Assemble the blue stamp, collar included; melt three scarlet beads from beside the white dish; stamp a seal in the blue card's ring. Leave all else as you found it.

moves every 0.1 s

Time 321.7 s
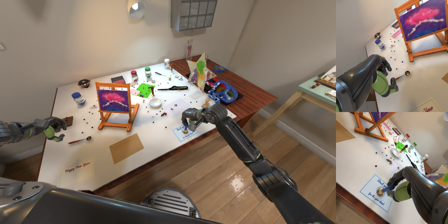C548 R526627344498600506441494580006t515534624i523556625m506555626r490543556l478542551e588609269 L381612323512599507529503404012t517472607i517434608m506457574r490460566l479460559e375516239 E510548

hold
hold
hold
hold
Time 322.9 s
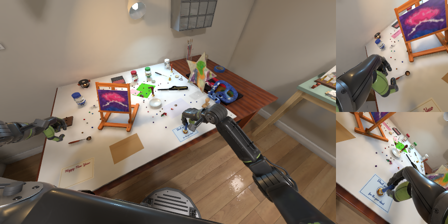C548 R526627344498600506441494580006t515534624i523556625m506555626r490543556l478542551e588609269 L381612323512599507529503404012t517472607i517434608m506457574r490460566l479460559e375516239 E510548

hold
hold
hold
hold
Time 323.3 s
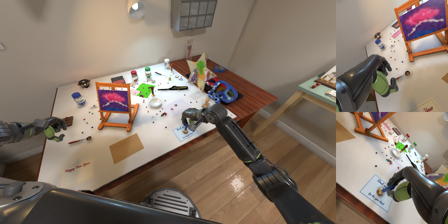C548 R526627344498600506441494580006t515534624i523556625m506555626r490543556l478542551e588609269 L381612323512599507529503404012t517472607i517434608m506457574r490460566l479460559e375516239 E510548

hold
hold
hold
hold
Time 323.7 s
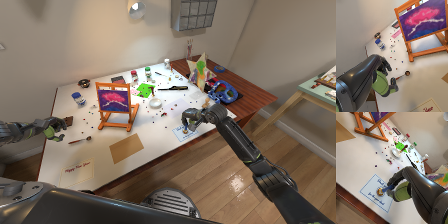C548 R526627344498600506441494580006t515534624i523556625m506555626r490543556l478542551e588609269 L381612323512599507529503404012t517472607i517434608m506457574r490460566l479460559e375516239 E510548

hold
hold
hold
Rt500511497i499492497
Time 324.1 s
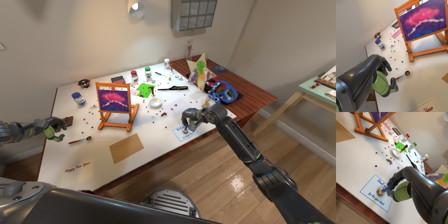C548 R526627344498600506441494580006t515534624i523556625m506555626r490543556l478542551e588609269 L381612323512599507529503404012t517472607i517434608m506457574r490460566l479460559e375516239 E510548

hold
hold
hold
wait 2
R501499499
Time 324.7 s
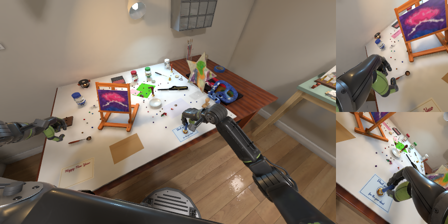C548 R526627344498600506441494580006t514534624i524556625m506555626r490543556l478542551e588609269 L381612323512599507529503404012t517472607i517434608m506457574r490460566l479460559e375516239 E510548

R501497499
R501496500
R501493500
R500491500
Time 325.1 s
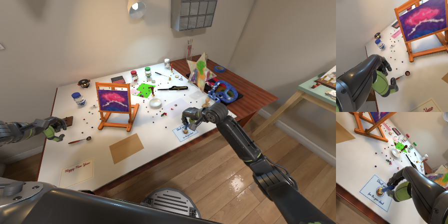C548 R526626344498600506441494580006t514534624i524556625m506555626r490543556l478542551e588608270 L381612323512599507529503404012t517472607i517434608m506457574r490460566l479460559e375516239 E510548

R500488500
R501487499
R501486499
R501486499t502511497i498493497
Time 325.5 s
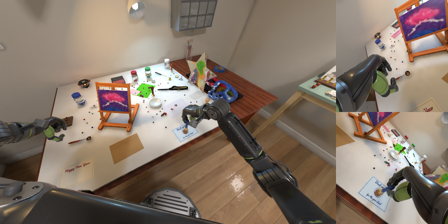C548 R526620344498600506441494580006t514534624i524556625m506555626r490543556l478542551e588607272 L381612323512599507529503404012t517472607i517434608m506457574r490460566l479460559e375516239 E510548

R501486500
R501489500
R500493499
R501497499
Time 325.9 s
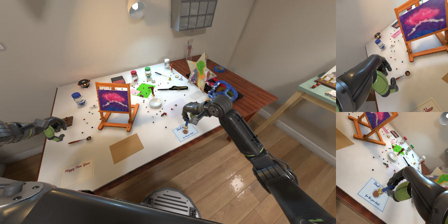C548 R526617344498600506441494580006t515534624i524556625m506555626r490543556l478542551e588605274 L381612323512599507529503404012t517472607i517434608m506457574r490460566l479460559e375516239 E510548

hold
hold
hold
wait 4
R511499510500501500500
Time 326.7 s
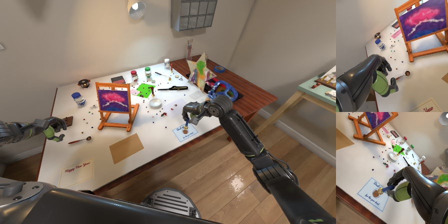C548 R526617344498600506441494580006t515534624i524556625m506555626r490543556l478542551e588605274 L381612323512599507529503404012t517472607i517434608m506457574r490460566l479460559e375516239 E510548

R522499521499502499500
R528499528499502499500
R530499529500503500500
R531499530500503500500
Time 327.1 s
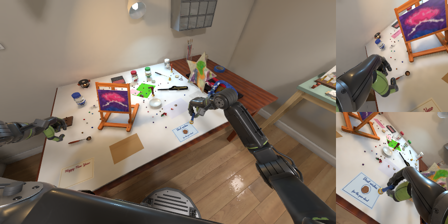C548 R537617355500600505443496582006t515534624i524556625m506555626r490543556l478542551e590601276 L381612323512599507529503404012t517472607i517434608m506457574r490460566l479460559e375516238 E510548

R530498529500503499500
R528499527500503499500
R526501525500503499500
R518507517
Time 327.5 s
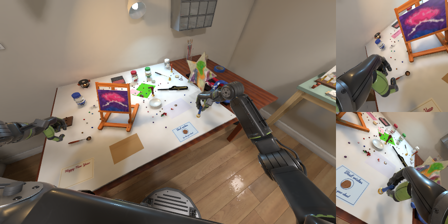C548 R548617366501600504446497584006t515534624i524556625m506555626r490543556l478542551e591596281 L381612323512599507529503404012t517472607i517434608m506457574r490460566l479460559e375516238 E510548

R509512508
R503515501
R501513499
R501508499
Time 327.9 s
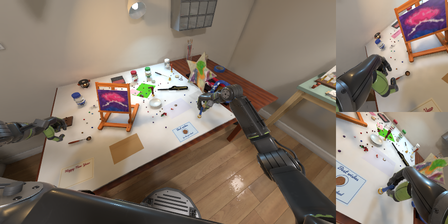C548 R552623369501600503447498585006t515534624i524556625m506555626r490543556l478542551e590597280 L381612322512599507529503404012t517472607i517434608m506457574r490460566l479460559e375516238 E510548

hold
hold
hold
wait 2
R501498498
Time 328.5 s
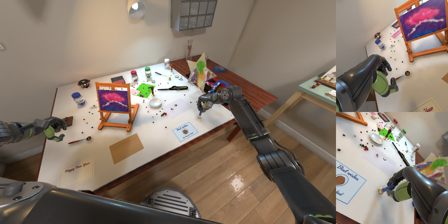C548 R552625369501600504447498585006t515534624i524556625m506555626r490543556l478542551e590597280 L381612323512599507529503404012t517472607i517434608m506457574r490460566l479460559e375516238 E510548

hold
hold
hold
R500500499
R500502499
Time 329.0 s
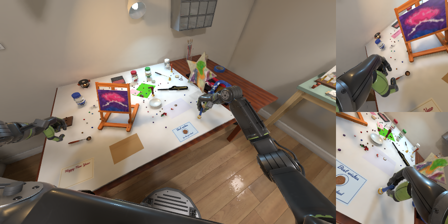C548 R552625369501600504447497585006t515534624i524556625m506555626r490543556l478542551e590597280 L381612323512599507529503404012t517472607i517434608m506457574r490460566l479460559e375516238 E510548

R501503499
R501503500
R501502499
R500501499
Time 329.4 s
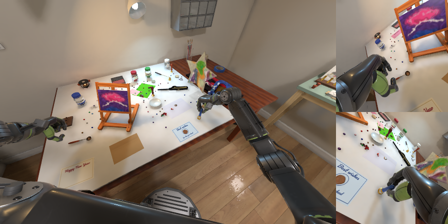C548 R552627369501600504447498585006t515534624i524556625m506555626r490543556l478542551e590598279 L381612323512599507529503404012t517472607i517434608m506457574r490460566l479460559e375516238 E510548

R501501499
R501501499
R501501499
hold
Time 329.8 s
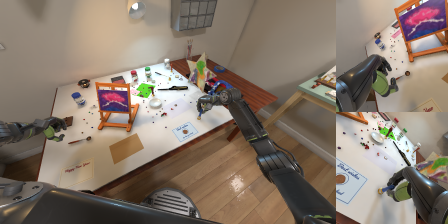C548 R552627369501600504447498585006t515534624i524556625m506555626r490543556l478542551e590598279 L381612323512599507529503404012t517472607i517434608m506457574r490460566l479460559e375516238 E510548

R501501499
R500501499t502512496i499493497
R500501499
R501501499
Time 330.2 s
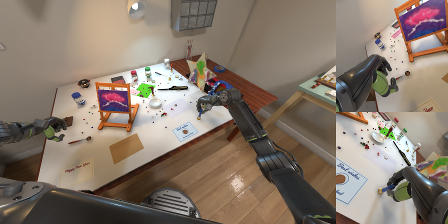C548 R552628369501600504447497585006t515534624i524556625m506555626r490543556l478542551e590598279 L381612323512599507529503404012t517472607i517434608m506457574r490460566l479460559e375516239 E510548

R501499499
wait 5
Rt501511497i498494498
Rt501505499i499497499m500498499
Rt500499500i500501500m500501500
Rt500498500i500502500m500502500
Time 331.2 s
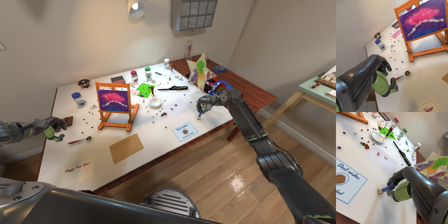C548 R552628369501600504447498585007t515534624i524557625m506556626r490543556l478542551e590598279 L381612323512599507529503404012t517472607i517434608m506457574r490460566l479460559e375516239 E510548

Rt500496500i500504500m500504500
Rt500489500i501512500m500515500r500499502l500499502
Rt500488500i500514500m500517499r500497504l500499503
Rt500493500i500510500m500512499r500498506l501498506
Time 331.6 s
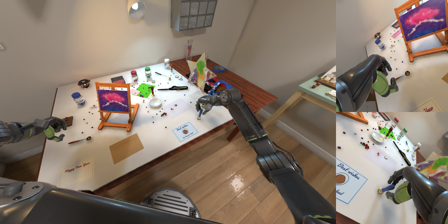C548 R552628369501600504447498585022t515527624i525564625m506564626r490542557l478541552e590598279 L381612323512599507529503404012t517472607i517434608m506457574r490460566l479460559e375516238 E510548

Ri499504500m500504500r500499503l500500504
Rr500500502l500500502
Rm501499500r500500502l500500502
hold
Rr500500502
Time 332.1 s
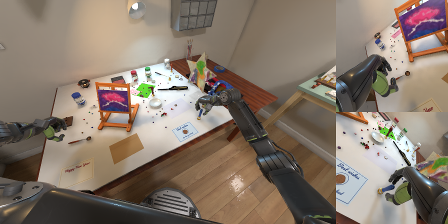C548 R552628369501600504447498585034t515522624i524571625m507572625r490540563l478540557e590598279 L381612323512599507529503404012t517472607i517434608m506457574r490460566l479460559e375516238 E510548

R501494499r500500502l501500502
R501487499r500500502
R501482499r500500502
R500481499l500499501
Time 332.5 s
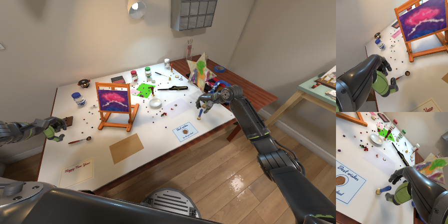C548 R552623369501600504447497585034t515522624i524571625m507572625r490540566l479540559e590597280 L381612323512599507529503404012t517472607i517434608m506457574r490460566l479460559e375516238 E510548

R500480499
R500478498
R499472493
R496466486
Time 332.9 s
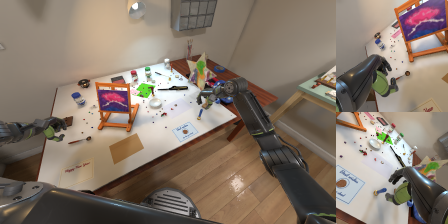C548 R551612367501600504447497585034t515522624i524571625m507572625r490540566l478539560e591594282 L381612322512599507529503404012t517472607i517434608m506457574r490460566l479460559e375516238 E510548

R495463483
R495465483
R496470485
R496476488
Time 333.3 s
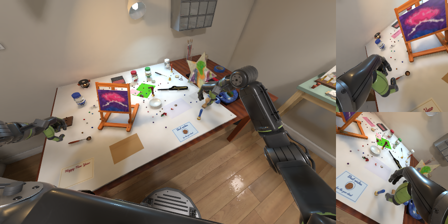C548 R549599362501600504447497585034t515522624i524571625m507572625r490540566l478539560e594590283 L381612323512599507529503404012t517472607i517434608m506457574r490460566l479460559e375516239 E510548

R498485492
hold
hold
R501499500
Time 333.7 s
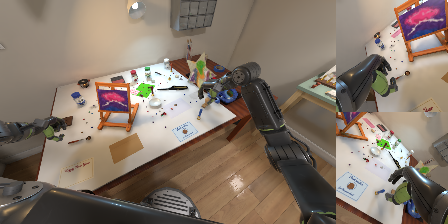C548 R548596360501600504447497585034t515522624i524571625m507572625r490540566l478539560e594589284 L381612323512599507529503404012t517472607i517434608m506457574r490460566l479460559e375516239 E510548

hold
hold
hold
hold
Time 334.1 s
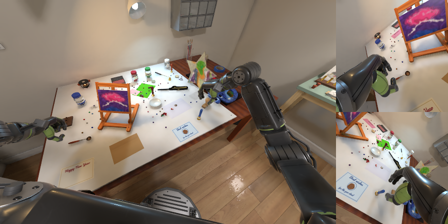C548 R548595360501600504447497585034t515522624i524571625m507572625r490540566l478539560e594588284 L381612323512599507529503404012t517472607i517434608m506457574r490460566l479460559e375516238 E510548

hold
hold
hold
hold
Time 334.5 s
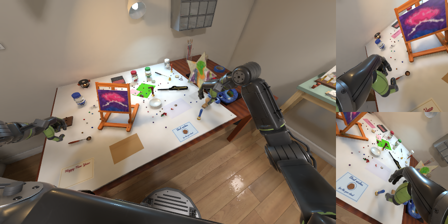C548 R548595360501600504447497585034t515522624i524571625m507572625r490540566l478539560e594588284 L381612323512599507529503404012t517472607i517434608m506457574r490460566l479460559e375516238 E510548

done
